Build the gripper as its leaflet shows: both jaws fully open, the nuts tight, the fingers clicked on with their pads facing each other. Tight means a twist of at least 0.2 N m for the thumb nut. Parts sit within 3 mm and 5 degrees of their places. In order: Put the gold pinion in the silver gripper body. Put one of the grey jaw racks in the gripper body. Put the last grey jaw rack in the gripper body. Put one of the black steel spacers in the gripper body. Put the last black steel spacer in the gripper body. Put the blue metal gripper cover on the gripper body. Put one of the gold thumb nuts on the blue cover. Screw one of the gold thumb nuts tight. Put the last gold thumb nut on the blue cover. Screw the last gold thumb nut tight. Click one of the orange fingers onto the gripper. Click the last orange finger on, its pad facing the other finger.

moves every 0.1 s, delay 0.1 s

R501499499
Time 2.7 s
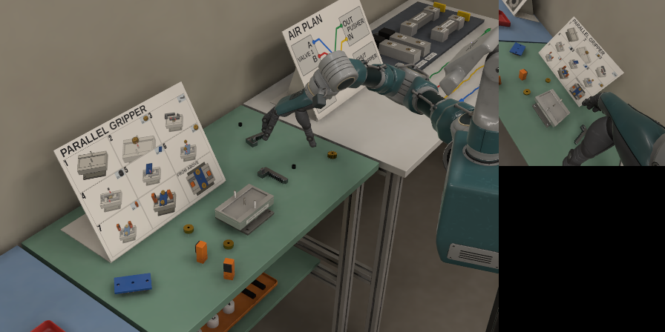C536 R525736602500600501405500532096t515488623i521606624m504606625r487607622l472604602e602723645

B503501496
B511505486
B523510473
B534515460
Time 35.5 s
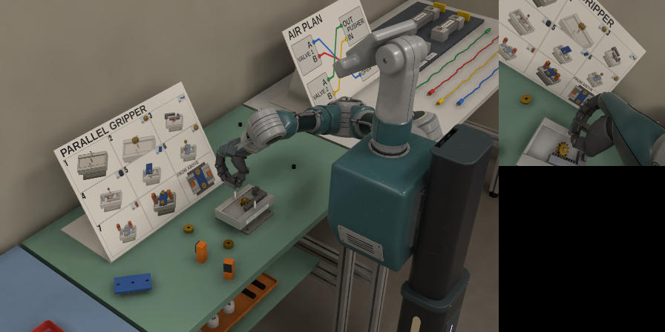C536 R489765599500600500428500569030t516523624i524567626m507568625r490543556l478542551e564744638

R496508470500497499500e480481498
R498517485e494496499
R500518495e502505499
R500514498e504506500
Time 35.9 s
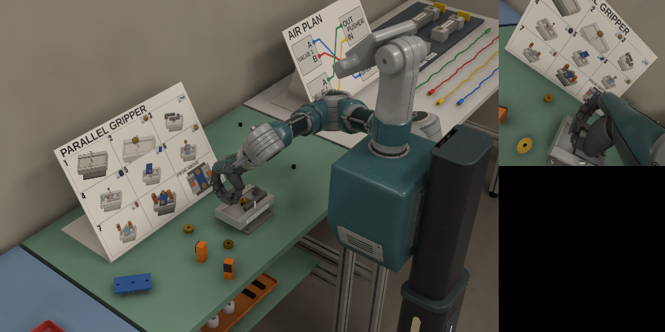C536 R487770589501600500425500567030t516523624i524567626m507568625r490543556l478542551e555736636

R500507499t502522494i498485495
hold
hold
hold
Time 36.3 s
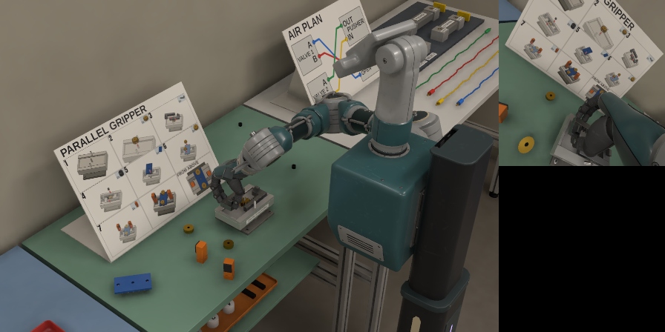C536 R487772589501600500425500567030t516523624i524567625m507568625r490543556l478542551e556738636

hold
R501500500
R501500500500501500500
R501500500
R500501499
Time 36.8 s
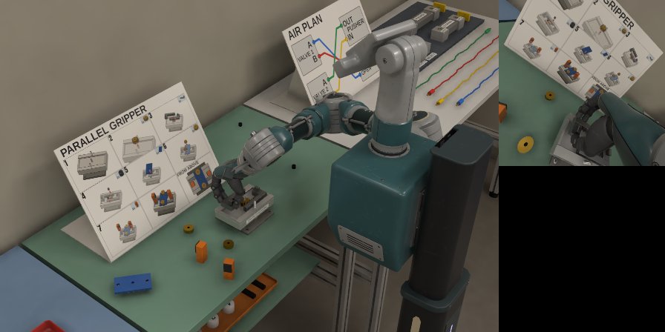C536 R487773589501600500426501567030t516523624i524567625m507568625r490543556l478542551e556738636

R500502499
R500503499
R500504499
R500504499
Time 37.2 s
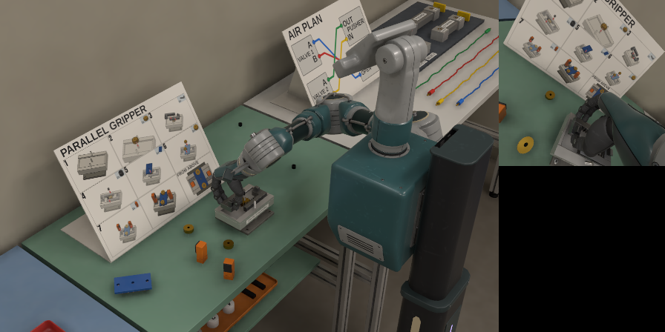C536 R487774589501600500426501567030t516523624i524567625m507568625r490543556l478542551e556739636

hold
hold
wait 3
R501499498501502500500
R502500497501503500500
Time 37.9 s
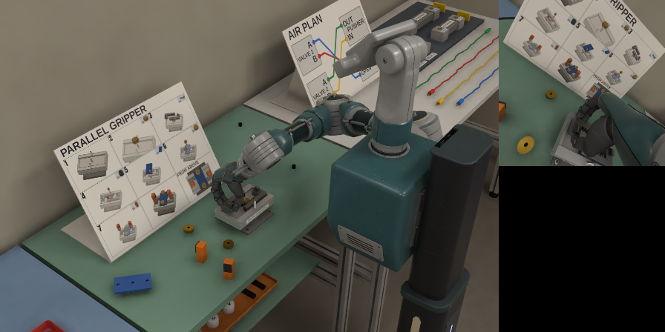C536 R487775589501600500426501568030t516523624i524567625m507568625r490543556l478542551e557739636

R501501497500502500500
R501502498500501500500
R501503498500501500500
R501504498
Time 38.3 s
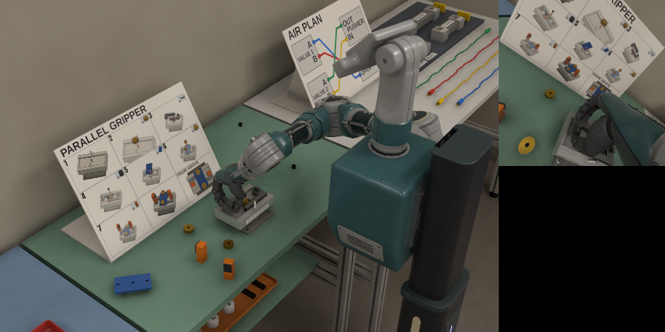C536 R488776589501600500428500570030t515523624i524567625m507569625r490543556l478542551e556740635

R500503498
R500501499
Rt505522494
hold
